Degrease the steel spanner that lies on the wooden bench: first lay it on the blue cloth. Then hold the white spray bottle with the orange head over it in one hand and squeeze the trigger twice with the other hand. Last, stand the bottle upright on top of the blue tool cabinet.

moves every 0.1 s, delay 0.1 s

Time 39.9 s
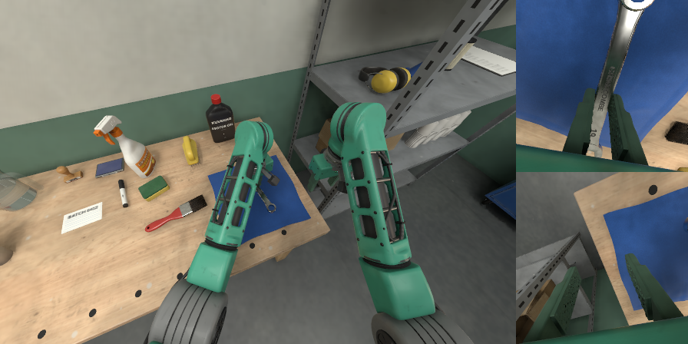C556 R550620317500600500404500472060e563591230 L498640327500600500415500447019e473595238

L500505501e500509501
R500501501
hold
hold
hold
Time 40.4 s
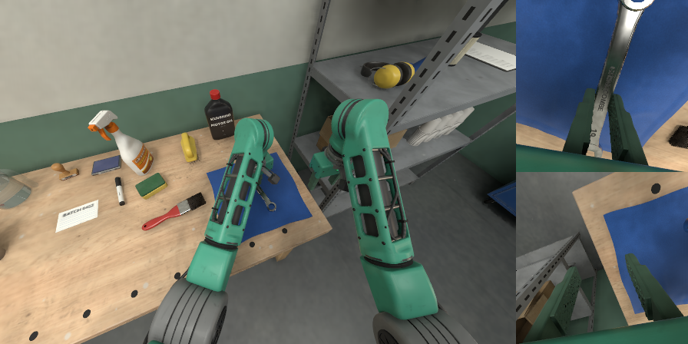C556 R550619317500600500404500472060e563591230 L498639327500600500415500447019e473596238

hold
L500505501
L500512502
L500521503
L500526504
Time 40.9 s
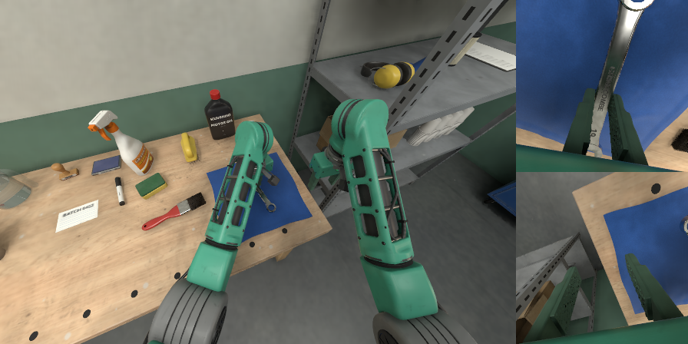C556 R550619317500600500404500472060e563591230 L498642328500600500415500447019e473596238

L499525504
L499519503
L500512502
L500508501500500500521
L500503500
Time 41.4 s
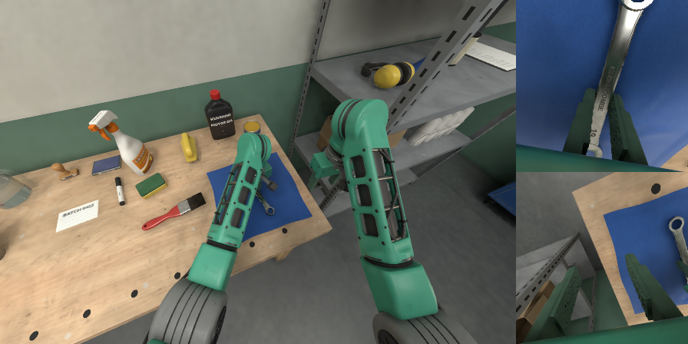C556 R550619317500600500404500472060e563591230 L497653329500600500415500447019e472596238

hold
hold
hold
hold
hold
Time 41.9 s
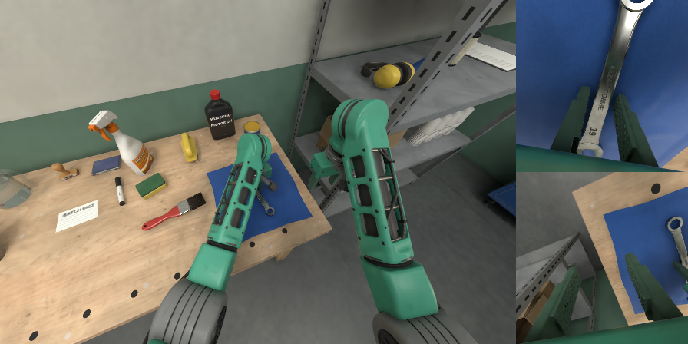C556 R550619317500600500404500472060e563591230 L497653329500600500415500447036e472597238

hold
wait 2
L499494499
L497485501501501500500
L488478507505504502500
L477477513509507505500
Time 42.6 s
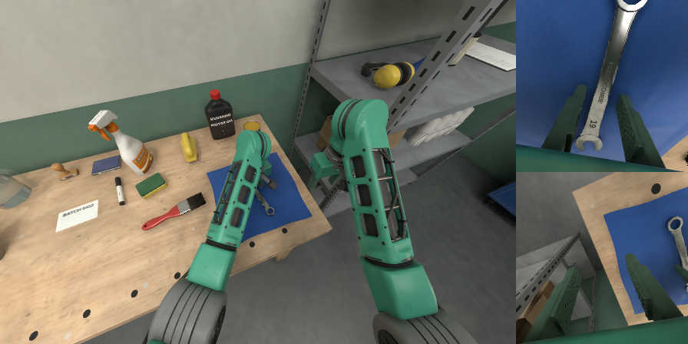C556 R550619317500600500404500472060e563591230 L496648329500600501415501448040e472596238

L464483519513510508500
L456488522515512511500
L450490521516512513500
R501500500 L448487520515512515500
R505500502501498497500 L448486516513512516500
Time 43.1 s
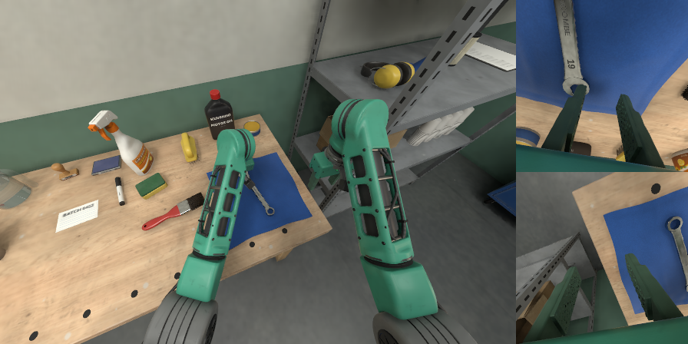C556 R550619317500600500404500472060e563591230 L475640339485595527406495465040e467604234

R510499506503496494500 L448483514512511517500
R515497511505494490500 L448482511511510518500
R521496515507492487500e498510503 L447480508510510519500e493511492
R522494517508491486500e497513503 L447479505508509520500e488514486
R522493518509491486500 L447478503507508520500e488515486
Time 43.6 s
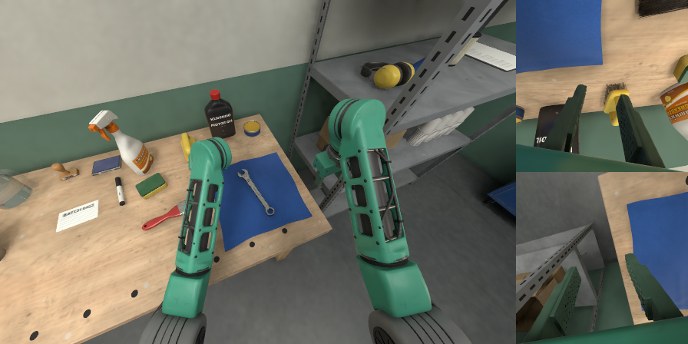C556 R557618322515599509408517464060e563593231 L448631345465580549406470481040e461613227

R520490519509491486500 L447478499505508521500e489514486
R519488520509491485500 L448475497504507522500e489512486
R517485521509491485500 L448476495503506523500e490511486
R516485522509491486500 L449476493502505523500e490511486
R514482522509491486500 L450476490500504523500e490510487
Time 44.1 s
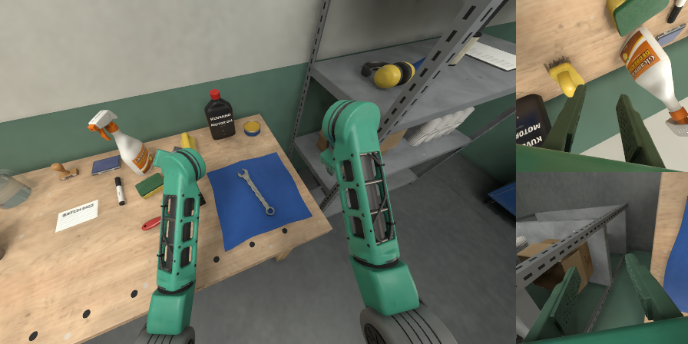C556 R567611332536589528423545455060e561597231 L421618344445558560422438489040e455619220

R511481523509491486500 L451475488499503524500e490510487
R508479523510490486500e498503501 L452475486498503524500e491510488
R507478523510490486500e498505498 L453474484496502525500e494506492
R505476522510490486500 L453474482495501526500
R503474522510490487500 L454475480494501527500
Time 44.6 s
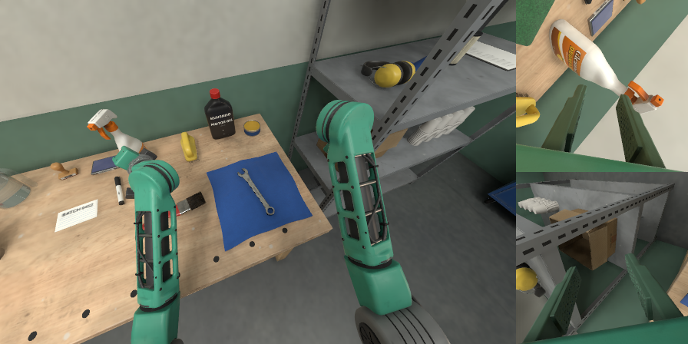C556 R572600344549572549445569453060e560599232 L395604337429533561456411497040e450623214

R500473522510490487500 L456476478492500526500
R497472521510490487500 L458477478491499525500
R494472521510490487500 L462479479490498524500
R493470520511490487500 L464481479489497524540
R490470519511490488500 L467482479488497524540
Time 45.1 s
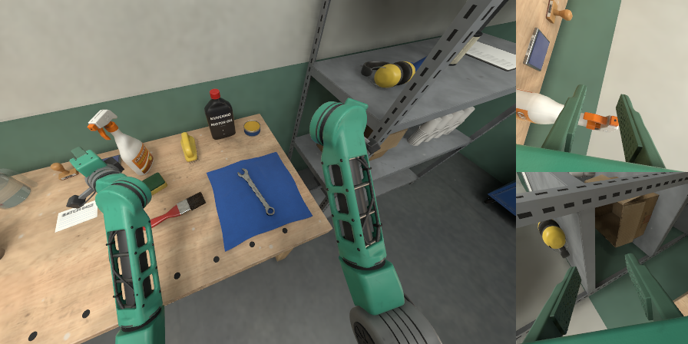C556 R571586355553550569472587459060e559601232 L374593326419508558499401513040e445627206

R487470518511490488500 L467484478487497523540
R485469516510490488500 L469486479486496522540
R483469515510489487500 L471486480486495522540
R481468514511489487500 L472489481485495522540
R479469512511489488500 L473491481484495522540
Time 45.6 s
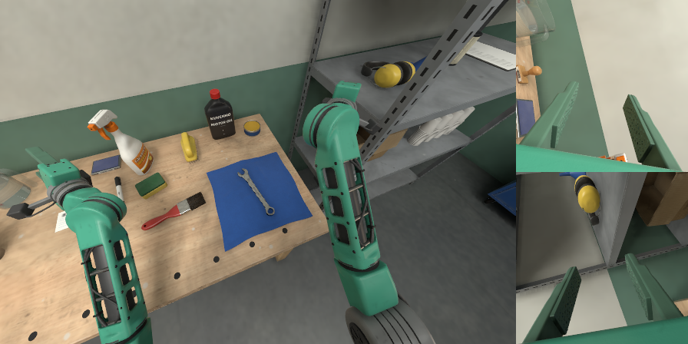C556 R563569364547524585499596474060e557603232 L357585315416488553536415538065e442629201

R477468510511489488500 L474493481483495521534
R476468509511489488500 L475494483482495520500
R476470508510489488500 L476497484481495520500
R477471507510490489500 L478500486482495520500
R478471504511490489500 L484499492484497519500
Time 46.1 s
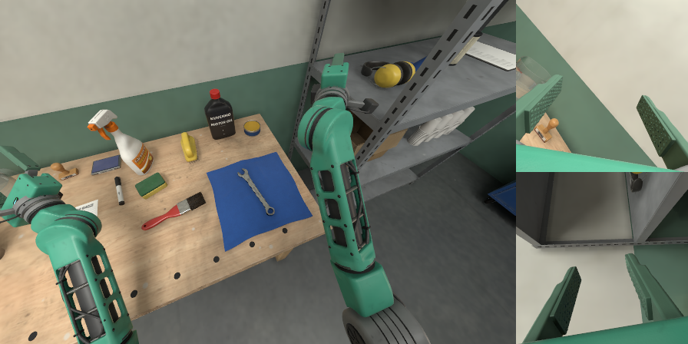C556 R551553369532498595523597494060e556604232 L344582306419474552558450565104e439631196

R478472503511490488500 L493497500486501517500
R477474502510490488500 L511491514491509515500
R476476500509491489500 L528488525496517514500
R480481499508493491500 L539487530498521512500
R486487499506494494500 L543491531497523510500
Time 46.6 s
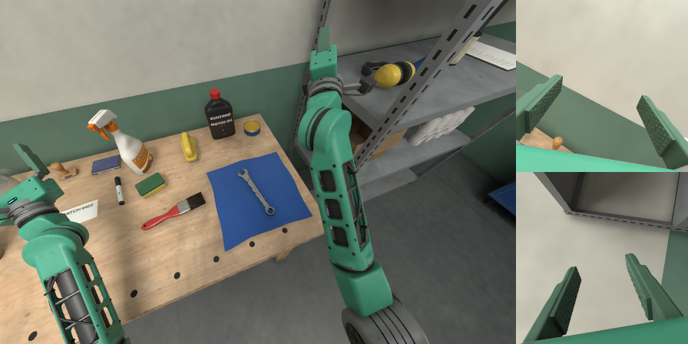C556 R539540370513477596541590516060e556604232 L348578311437462567577481561104e438631193

R493493499503497497500 L543497528496522508500
R498497499501499499500 L540505525494521507500
L533517525489519504500
L524531526483518501500
Re500501500 L520543524479517499500e495483503
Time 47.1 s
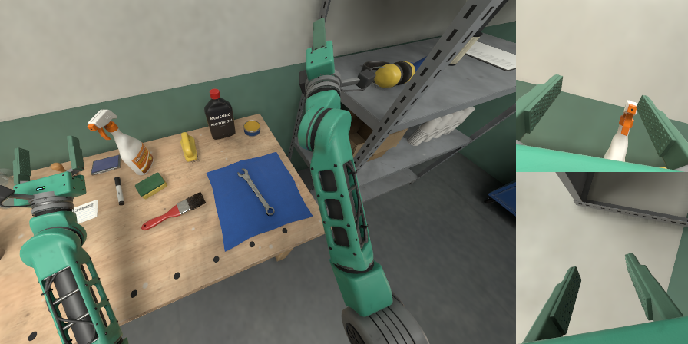C556 R536537370509472596544587521060e556604232 L368581326470467589595497531104e437630193

L518548520477516498500
L518550516477516498500
L517551511477515497500
L514541513482512498500
L511528519487508499500
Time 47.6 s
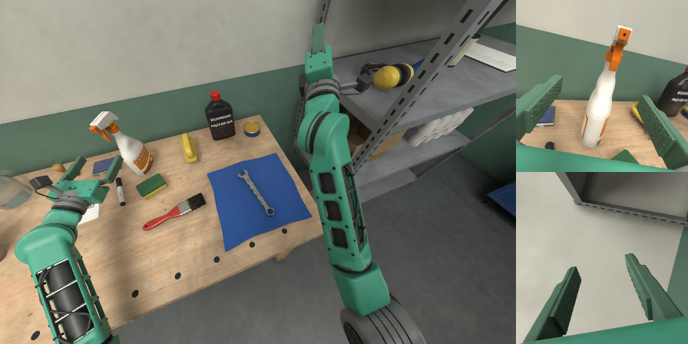C556 R536539370509472596544587521060e556606233 L377608334496505600600500504104e434625196

L507517522493505500500
L503507520497502500500
L500503512
L500501505
hold
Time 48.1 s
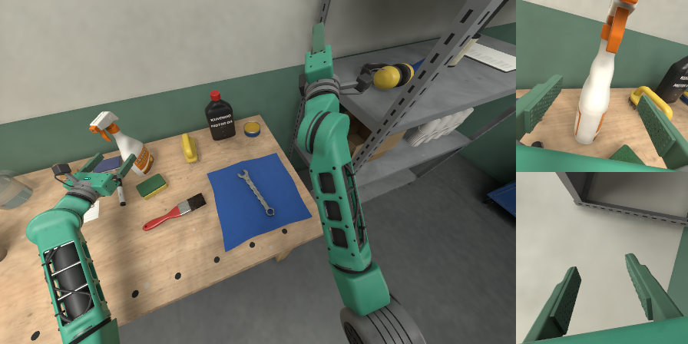C556 R536539370509472596544587521060e556606232 L379614343502514599600500498104e430621203

hold
hold
R497495499502499498500 L500500504500499500500
R492489497505497496500 L500501510500498500476
R487482494509495494500 L500503521500498500500
R483478492511494493500 L499503530500498500500
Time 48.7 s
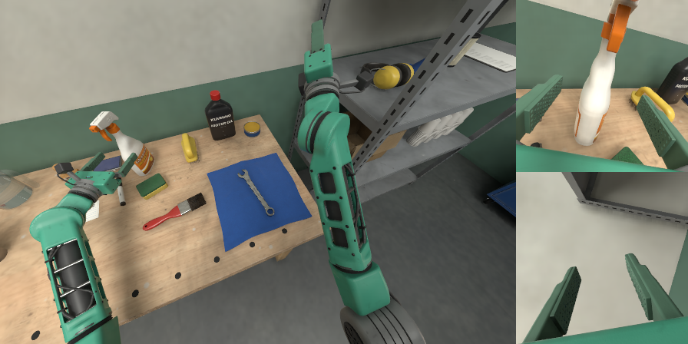C556 R535537369506469595546585525060e556606233 L379614345501514599600500499104e430620205

R479475490512493492500 L499505535
R477475488513493492500 L500504534
R477477486513493492500 L500504528
R477480485512492491500 L500503522500500500471
R477481483512492491500 L499503514
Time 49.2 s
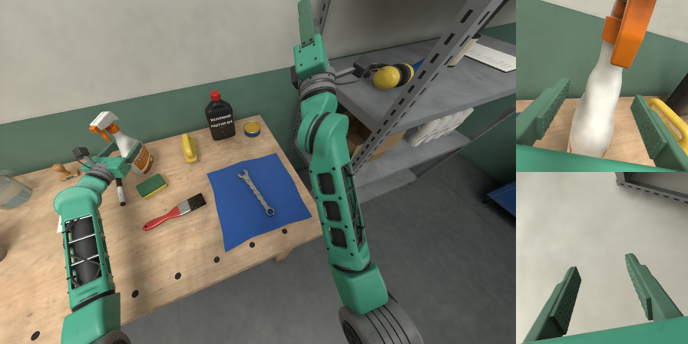C556 R524525363490450586552571547060e556607233 L379616361499514599600500501080e426613216

R476484482512492491500 L499502508500500500460
R475485481512492491500 L500501504500500500460
R475486480512492491500 L500500502500500500460
R475490479511492491500 L500500500500500500460
R475492478511492490500 L500500500500500500490
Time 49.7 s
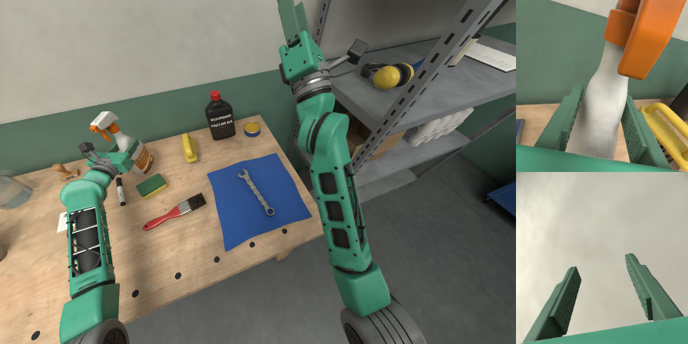C556 R512516354470436571554550568060e556606232 L379617366499514599600500501047e425610220

R475493478511492490500 L500500500500500500490
R475494477511491490500 L501500500500500500490
R475497476511491490500e501496499 Le501502500
R476501476510492490532e501496498 Le500503500
R476508478509491489500
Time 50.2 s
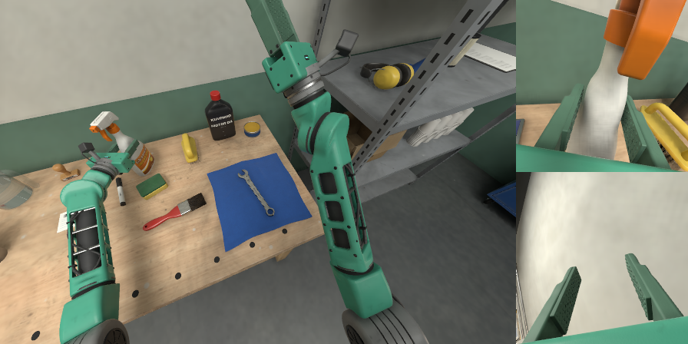C556 R499513342449431552549526583060e557605231 L379617366499514599600500501047e425610220

R476515481507491488500 L500499500
R475528488505490486500 L500496500
R473541493502489485500 L500491499
R474549497500489484500 L500480495
R476552496499489484500 L499467489
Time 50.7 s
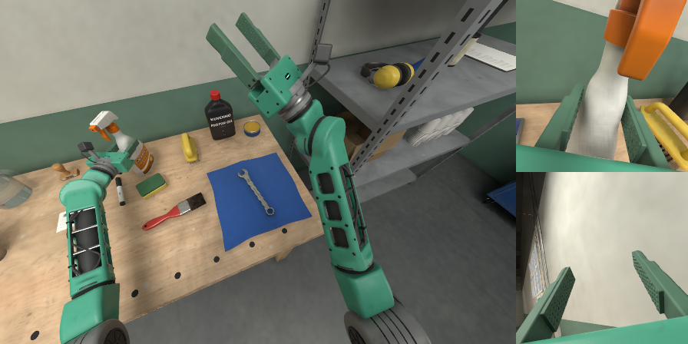C556 R486524333427440534538507592083e557604231 L379617365499515599600500501047e425610220

R478554496499488484500 L498459482
R480554495499489484500 L498460477
R486542496500491487500 L499467479
R490530497500494491500 L500476486
R495515499500497495500 L500486495
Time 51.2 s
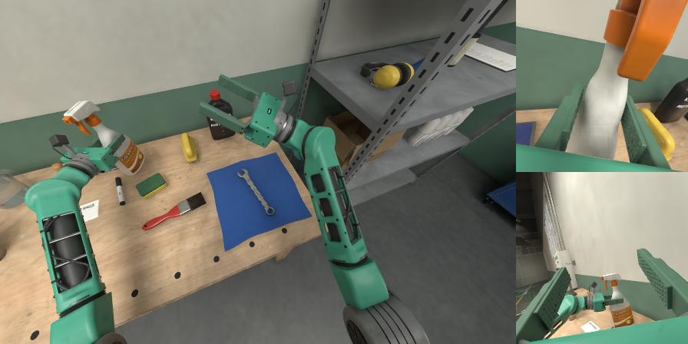C556 R475550331409463519521500598092e557606233 L379601356499515599600499501047e427612214

hold
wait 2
L499497500
hold
R499500501
L499497500
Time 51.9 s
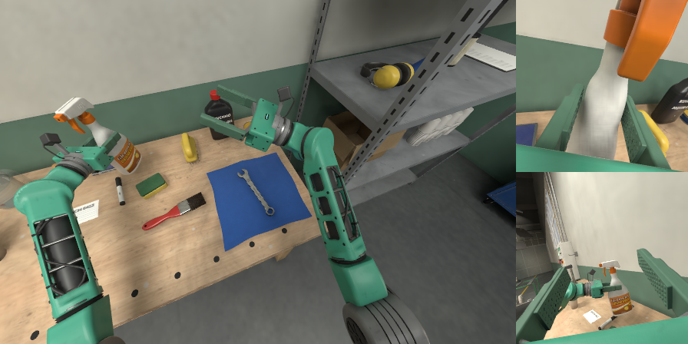C556 R474554330407467517518499598092e557606234 L379598354499514599600500501047e427613213

R499499501 L498496500
hold
L499497501
hold
hold
R498505500500499499500 L505497499501502500500
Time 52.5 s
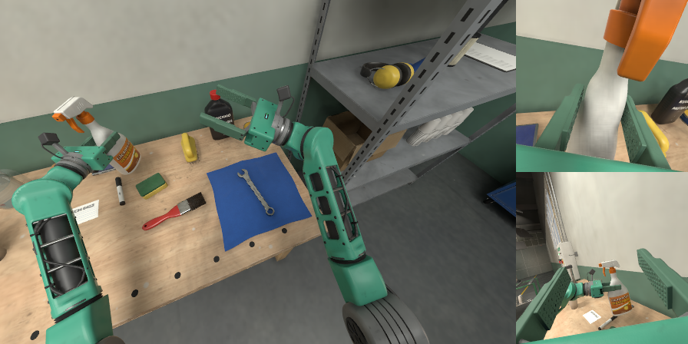C556 R474554330407467517518499598092e557606234 L379598354499514599600500501047e426612214

R497510499500498497500 L512496497501505500500
R496520497500496495500 L522494493500509500500
R495527496499494493500 L531492490500513501500
R494536495499493490500 L539490488501517501500
R494540494500493489500 L544489486501519500500
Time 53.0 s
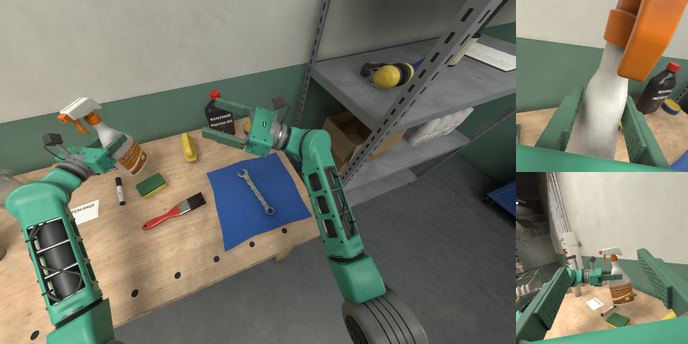C556 R472563329404475511511499599092e557606235 L389596351514514598599500486047e427614212

R496542494500492488500 L546489484501521500500
R497544493499492488500 L547490483500521500500
R499543494499492488500 L546490483500521500500
R499543494500492488500 L546490483501521500500
R499539494500492489500 L545492483501521500500
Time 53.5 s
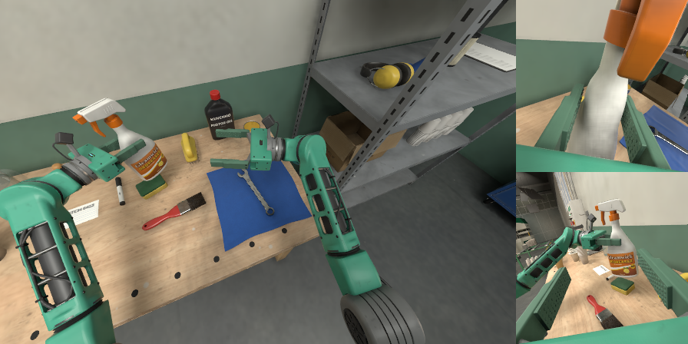C556 R471586325400496497497499600092e557606237 L413592342547514587588499452047e429614211

R498534494500493490500 L544493484501521500500
R496525495500495493500 L541495484501521500500
R494516497500497496500 L538498484500520500500
R493508499 L538499483500521500500
R494502500500500499500 L538499483500521500500
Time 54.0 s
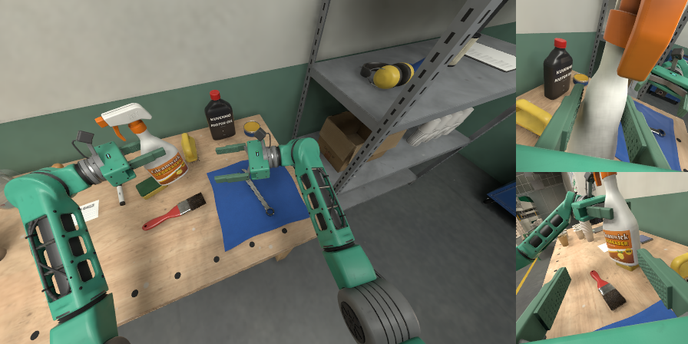C556 R469600322401508488488500599092e557606240 L435590333575514565565500424047e429612214

L537499483501520500500
Re499491500 L536499483501520500500e504486511
Re500491499 L537499484500520500500e503490507
L538499487500519500500
L541499492500517500500
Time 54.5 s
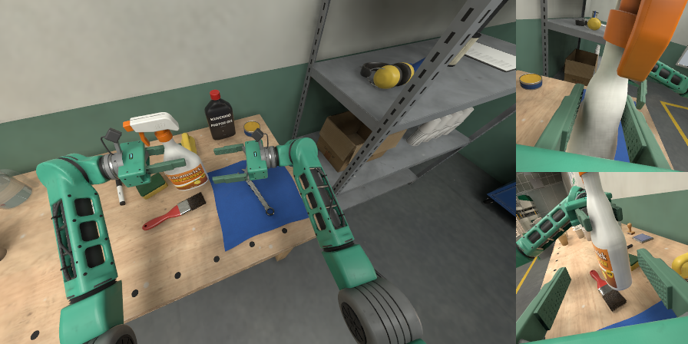C556 R468600322401509488488500599092e556604240 L454590325593514535535500406047e431607219

L543499496500515500500
L543498499500511500500
L539499501500508500500
L532499502500506499500
L524498502
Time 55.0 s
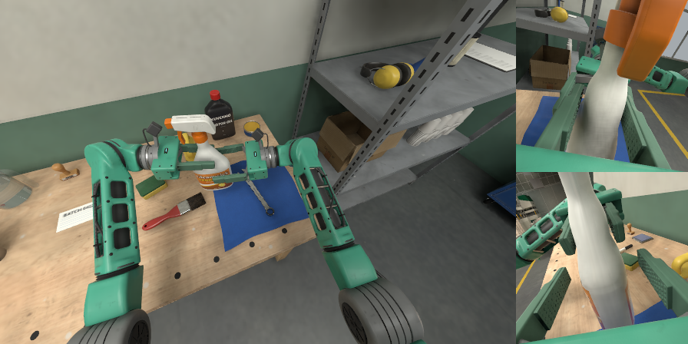C556 R468600322401509488488500599092e556604239 L475590323598514514514500401047e437604226

L516498502500501500500
L509499501
L503499501
hold
hold
hold
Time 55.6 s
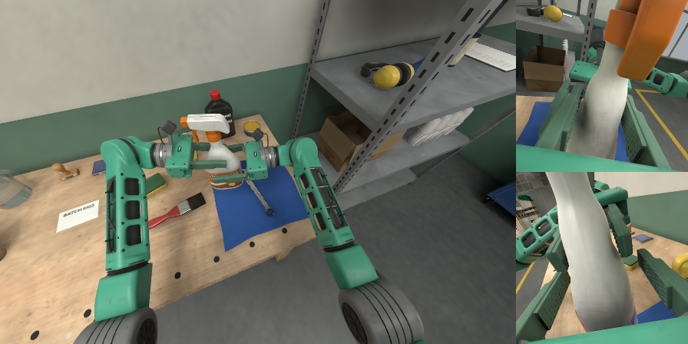C556 R468600322401509488488500599092e556604239 L481590324598514512512500401047e440604227

hold
L500499501
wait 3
R499500500500500500460
R499500500500500500460
R500500500500500500460
hold
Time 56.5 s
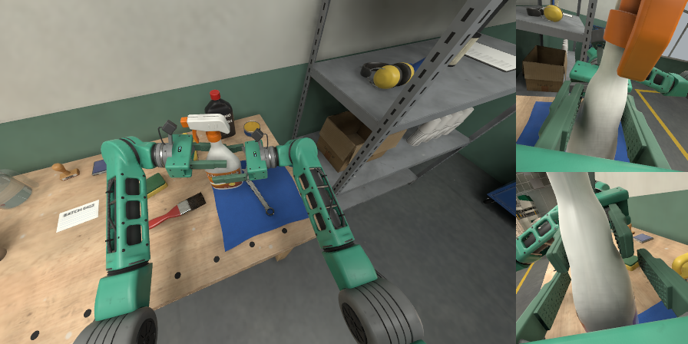C556 R468600322401509488488500599092e556604239 L481590324598514512512500401047e440604227

R500499501500500500460
R500499501500500500460
R500500501500500500460
R500500501500500500460
R500500501500500500460
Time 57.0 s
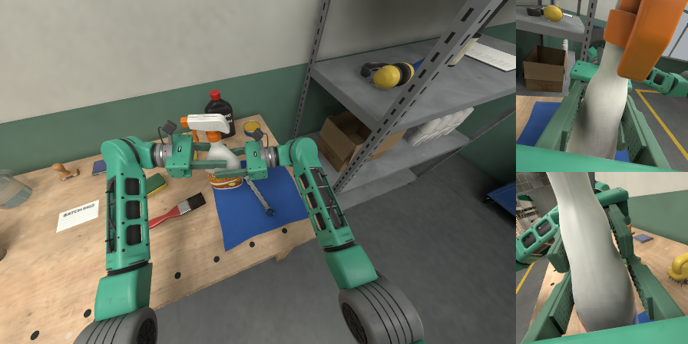C556 R468600322401509488488500599057e556604239 L481590324598514512512500401047e440604227

R500500501500500500490
R500500501500500500490
R500500500500500500490 L500498500
L500499500500500500527
hold
hold
